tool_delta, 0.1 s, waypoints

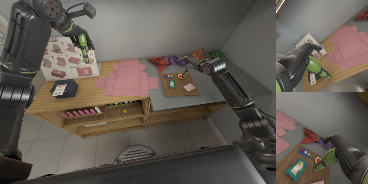R 304 405 521, -11 92 37, -9 -38 92, 96, tips 15 -12 123, 23 106 124, 6 106 125, -10 40 66, -21 39 60. L -232 232 412, 0 100 0, 14 0 -99, 96, tips 15 12 123, 23 -106 124, 6 -106 125, -10 -40 66, -21 -39 60. Base. Head -8 52. Camera 542, 0 79 62, 100 0 0

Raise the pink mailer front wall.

R524506522500498497500t500500500i499500500r500500500l500500500 L500500500500500500500t500500500i500500500m500500500r499499500l500500500 B500500500 E500499
